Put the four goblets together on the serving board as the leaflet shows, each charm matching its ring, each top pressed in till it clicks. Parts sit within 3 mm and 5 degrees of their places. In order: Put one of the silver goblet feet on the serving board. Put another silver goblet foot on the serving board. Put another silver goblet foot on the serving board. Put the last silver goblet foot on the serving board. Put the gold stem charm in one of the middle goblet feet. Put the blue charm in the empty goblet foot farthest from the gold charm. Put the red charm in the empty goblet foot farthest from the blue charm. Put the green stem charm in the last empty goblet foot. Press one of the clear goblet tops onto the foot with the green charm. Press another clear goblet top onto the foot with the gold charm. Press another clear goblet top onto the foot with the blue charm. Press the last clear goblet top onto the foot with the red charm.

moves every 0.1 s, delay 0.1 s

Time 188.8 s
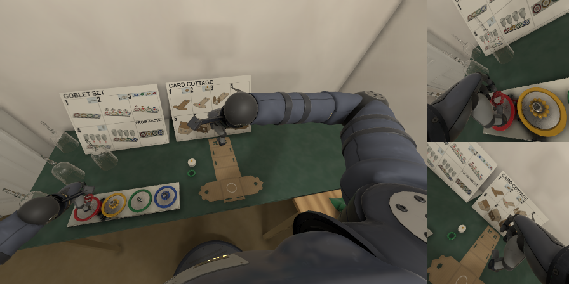C551 R504604343500600500465500594029t516517607i516577607m506544574r490540566l479539560e593564330 L381654302500600500554500416020t517478607i517429608m506455564r490458557l478459552e374583205 E480551

L494507493
L498504498
L500502499
hold
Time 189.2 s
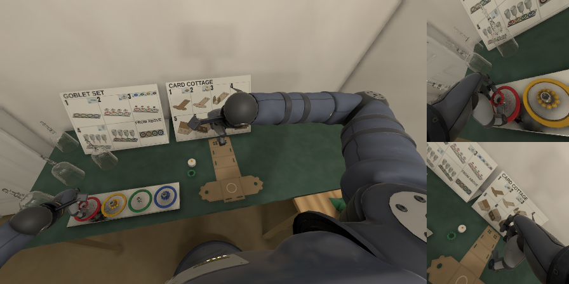C551 R504604343500600500465500594029t516517607i516577607m506544574r490540566l479539560e593564330 L377657298500600500555500417020t517478607i517429608m506455564r490458557l478459552e374581202 E480551

hold
L500503499
L499506498
L499508498
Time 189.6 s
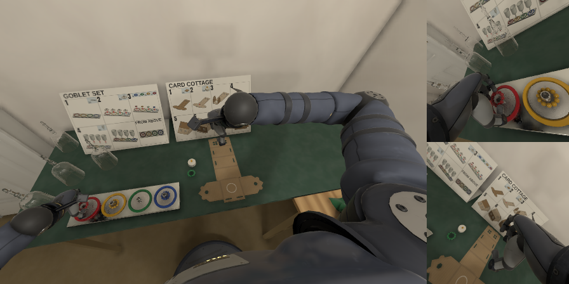C551 R504604343500600500465500594029t516517607i516577607m506544574r490540566l479539560e593564330 L377658297500600500555500417020t517478607i517429608m506455564r490458557l478459552e374581202 E480551

L500509498
L500509499
L499508500
L499506500
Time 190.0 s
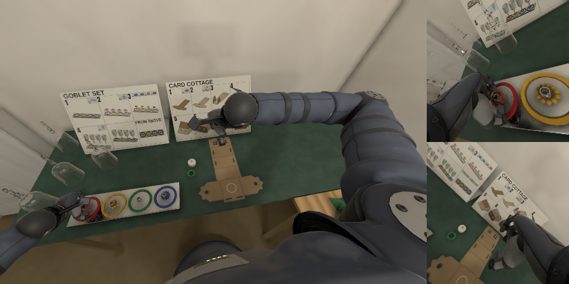C551 R504604343500600500465500594029t516517607i516577607m506544574r490540566l479539560e593564330 L377662297500600500555500417020t517478607i517429608m506455564r490458557l478459552e375584202 E480551

L500504500
hold
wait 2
Lt500499499i500502499
L501498500t499500500i500501500
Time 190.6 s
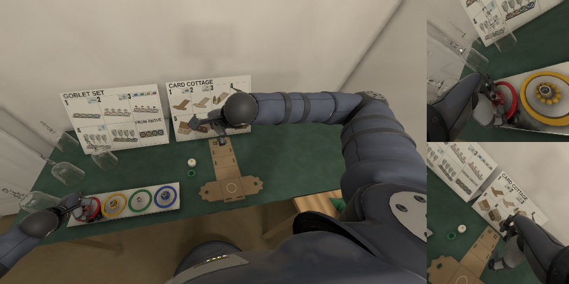C551 R504604343500600500465500594029t516517607i516577607m506544574r490540566l479539560e593564330 L377663297500600500555500417020t517478607i517429608m506455564r490458557l478459552e375584202 E480551

L500496500t500502500i500499500
L500494500t500503500i500497500
L500489500t499504500i500496500
L500483500t499505501i499495500m500501503r500500502l500500502
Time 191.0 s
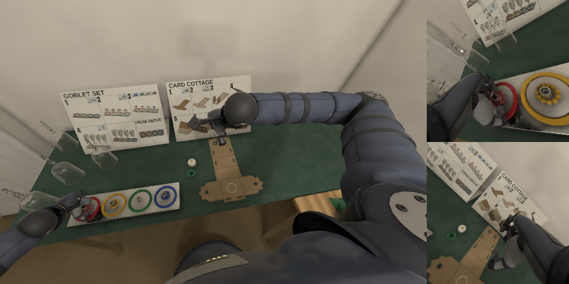C551 R504604343500600500465500594029t516517607i516577607m506544574r490540566l479539560e593564330 L377661297500600500555500417024t516480607i517427608m506455564r490458557l478459552e374583202 E480551

L499481499t500503500m500501506
L499483499m500500506r500502506l501503503
L500490500m500500506r500501505l501502504
Lm500500504r500500504l500500502
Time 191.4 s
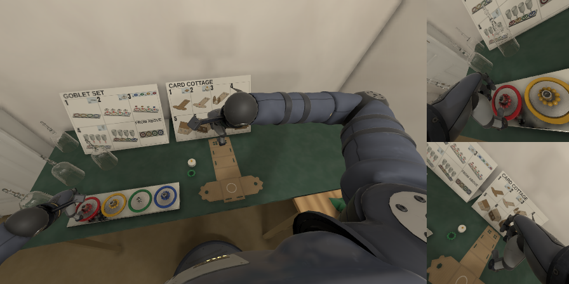C551 R504604343500600500465500594029t516517607i516577607m506544574r490540566l479539560e593564330 L377654297500600500555500417029t516484607i516423608m506456570r490459562l478461555e373579201 E480551

L500500500m500500503r500500502l500500502
Lr500500502l500500502
R501499500 L501499501
R508496503 L507494503500499500500r500500501l501500502
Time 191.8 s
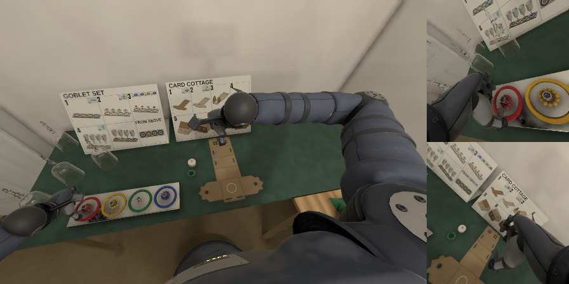C551 R504604343500600500465500594029t516517607i516577607m506544574r490540566l479539560e593564330 L377653297500600500555500417029t516484607i516423608m506456574r490459565l478461558e373579201 E480551

R517492507 L517490506500498500500
R528487511 L529490511500497501500e504516513
R535483513 L540493516500496501500e508527521
R537480514 L546497519500495500500
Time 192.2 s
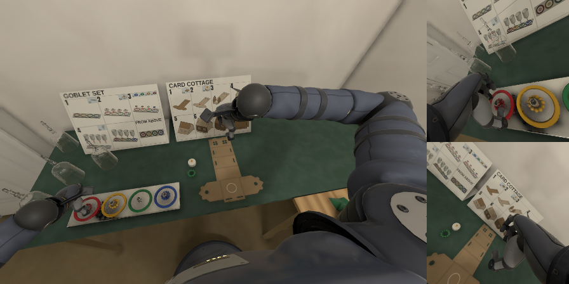C551 R513599347500600500465500594029t516517607i516577607m506544574r490540566l479539560e601561326 L386650301500600500558500419029t516484607i516423608m506456574r490459566l479461560e374582204 E480551

R534481513 L549500520500494500500
R527485511 L549501521500493500500
R519490508 L548501520500493500500
R510495504499500500500 L547501520500493500500e530531539
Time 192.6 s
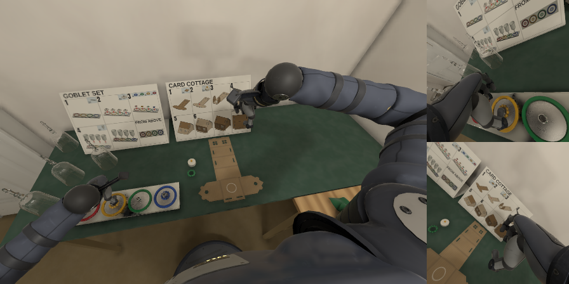C551 R527591353500600500465500593029t516517607i516577607m506544574r490540566l479539560e615555314 L410649311500600500567500426029t516484607i516423608m506456574r490459566l479461560e385603222 E480551

L548502520499493500500e533527540
L549503520499493500500e537525540
L550503519500494500500e539522538
L550504518500494500500e541518536
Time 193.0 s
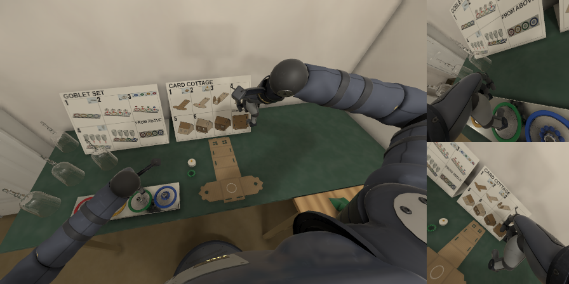C551 R528591353500600500465500593029t516517607i516577607m506544574r490540566l479539560e615555313 L429651319500600500573500432029t516484607i516423608m506456574r490459566l479461560e397612235 E480551

L550505518500493500500e544515534
L549505519500493500500e545511533
L548505520500493500500e545507531
L548506520500494500500e546503528
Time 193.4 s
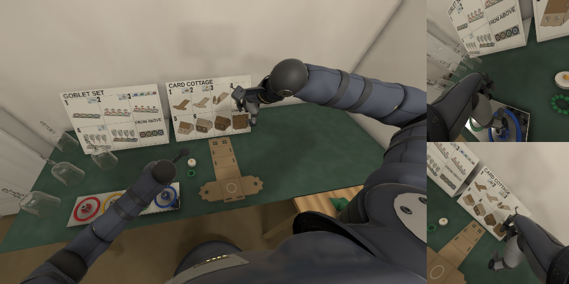C551 R528591353500600500465500594029t516517607i516577607m506544574r490540566l479539560e615555314 L450653327500600500580500440029t516484607i516423608m506456574r490459566l479461560e415619250 E480551

L547507519501494500500e546500525
L542508516501495500500e541498521
L535508514500496500500e532494520
L525509511e519491518
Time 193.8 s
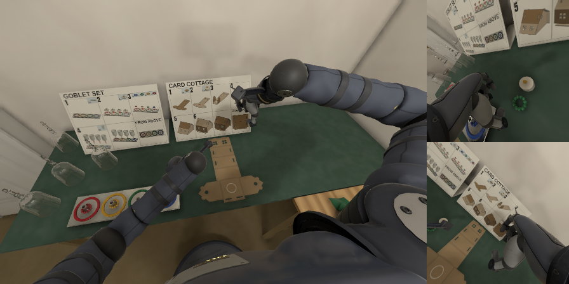C551 R527591353500600500465500594029t516517607i516577607m506544574r490540566l479539560e615555314 L469656335500600500585500447029t516484607i516423608m506456574r490459566l479461560e434619262 E480551

L516510508500498500500e509491514
L508507504e503493510
L504504502e499495506
hold
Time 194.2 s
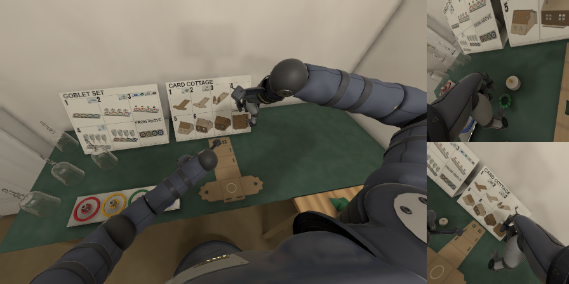C551 R527591353500600500465500594029t516517607i516577607m506544574r490540566l479539560e615555313 L476659338499600500586500449029t516484607i516423608m506456574r490459566l479461560e440615269 E480551

hold
hold
L500508500e498498502
L501517501e497496504
L501518501e497495506
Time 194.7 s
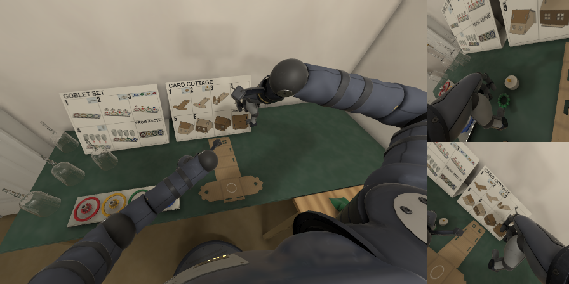C551 R528591353500600500465500594029t516517607i516577607m506544574r490540566l479539560e615555314 L476662339499600500586500449029t516484607i516423608m506456574r490459566l479461560e439614270 E480551

L501514500e497495506
L500509499e496495504
L500506499e497496503
hold
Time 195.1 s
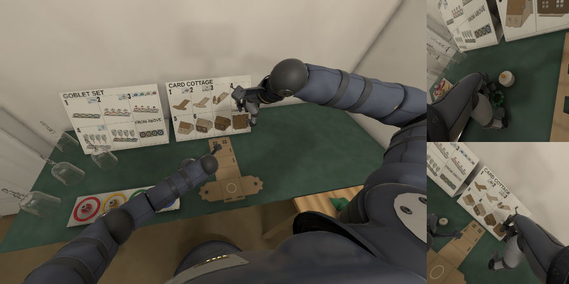C551 R527591353500600500465500594029t516517607i516577607m506544574r490540566l479539560e615555313 L476668339499600500586500449029t516484607i516423608m506456574r490459566l479461560e438612272 E480551

hold
hold
Lt500495500i500505500
hold
Li501505500
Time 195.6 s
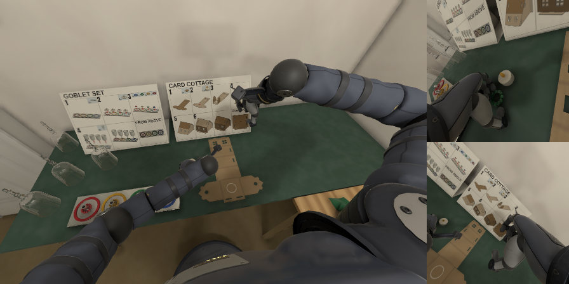C551 R528591353500600500465500594029t516517607i516577607m506544574r490540566l479539560e615555314 L476668339500600500586500449024t516480607i516426608m506456574r490459566l479461560e438612273 E480551

Lt501497499i501505500
Li501505500
Lt500502500i500501500
Lt500499500i500502499m500500499r500500499l500500499
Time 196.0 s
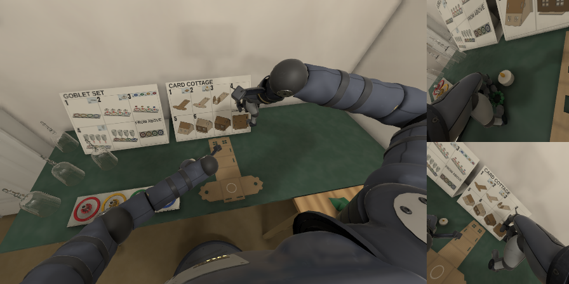C551 R528591353500600500465500594029t516517607i516577607m506544574r490540566l479539560e615555314 L476668339500600500586500449021t517479606i517430608m506456574r490459566l479461560e438612273 E480551

L500498500m500500497r500500497l500500497
L500493500500501500500t500496499i500504499e495496504
L497485498501503500500t500496499m500500497r500500497l501500497e486491507
L492479495500506500500i501505499m500500497r500500497e476490505
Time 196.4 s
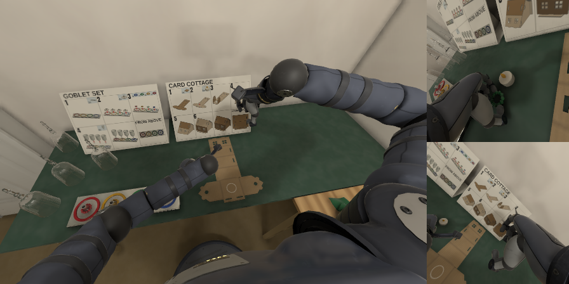C551 R527591353500600500465500594029t516517607i516577607m506544574r490540566l479539560e615555313 L476665338500600500585501447020t517478606i517430607m506456571r490460563l479461556e435610274 E480551

L482477489500510500500m500500497l501499498e464492497
L472479482500515500500m500500497r500500497l500500498e452493488
L466483478499517500500m500500497l500499498e446492481
L465488477499518500500e447490477
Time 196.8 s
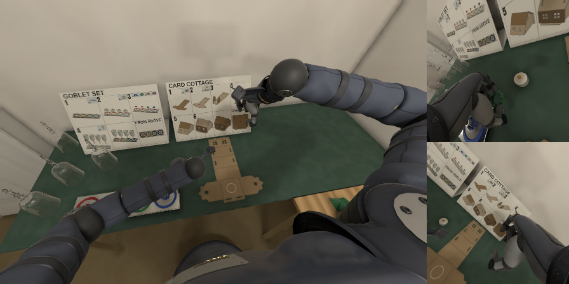C551 R527591353500600500465500593029t516517607i516577607m506544574r490540566l479539560e615555313 L465656331499600500573501431020t517478607i517430608m506456567r490460559l479460554e416607269 E480551

L467493477500518500500m500499498r500499498l500499499e450488474
L468496478500517500500e455490469
L467497479499517500500
L466497479499517500500
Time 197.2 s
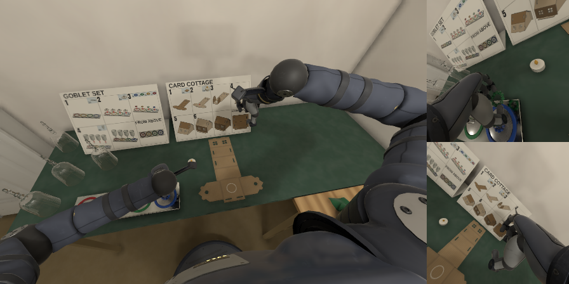C551 R528591353500600500465500594029t516517607i516577607m506544574r490540566l479539560e615555313 L451654321499600500552500414020t517478607i517430608m506455565r490459558l479459553e396601256 E480551

L466497479500517499500
L466498478500518499500
L466500478500517500500
L468502479500514500500e472472463
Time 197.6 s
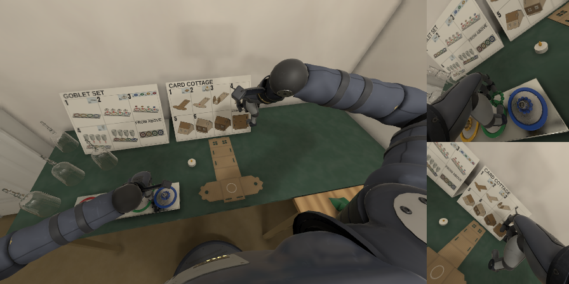C551 R528591353500600500465500593029t516517607i516577607m506544574r490540566l479539560e615555313 L438653313500600500530500405020t517478607i517430608m506455565r490459558l479459553e383594243 E480551

L474505482500511500500
L482509488500508499500
L490510493500505499500
L495507497
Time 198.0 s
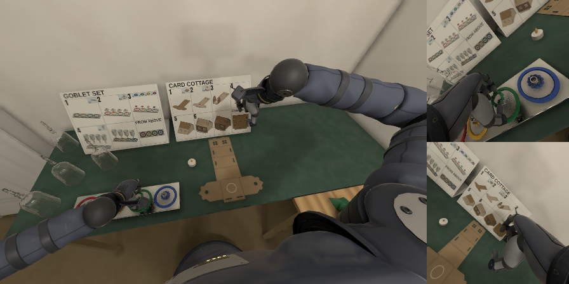C551 R528591353500600500465500594029t516517607i516577607m506544574r490540566l479539560e615555314 L428656306500600500515500401020t517478607i517430608m506455565r490459558l479459553e374585230 E480551

L498503499500501500500
hold
hold
hold
L500503501
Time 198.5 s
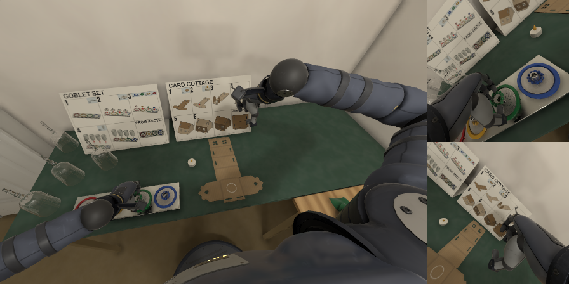C551 R528591353500600500465500594029t516517607i516577607m506544574r490540566l479539560e615555314 L427657305500600500514500401020t517478607i517430608m506455565r490459558l479459553e374584228 E480551

L500507501
L500509501
L499510500
L499510500
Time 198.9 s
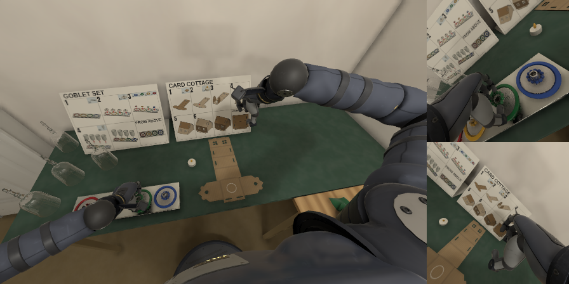C551 R528591353500600500465500594029t516517607i516577607m506544574r490540566l479539560e615555314 L427660306500600500514500401020t517478607i517430608m506455565r490459558l479459553e374585228 E480551

L500508500
L501506500
L501504500
hold
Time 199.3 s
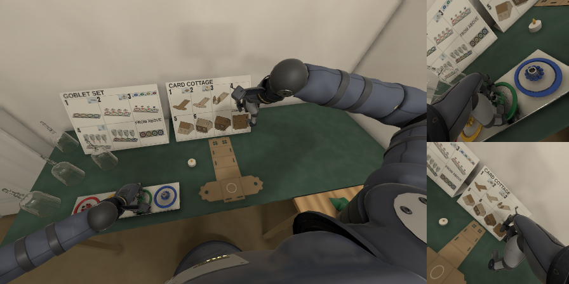C551 R528591353500600500465500594029t516517607i516577607m506544574r490540566l479539560e615555314 L427663306500600500514500401020t517478607i517430608m506455565r490459558l479459553e375587228 E480551

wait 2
L500499500t500499499i500502499r500499500
L500498500t501500500i500501500r500500499
L500497500t500502500i500499500r500501500
L499495500t499503500i500497500r500501500
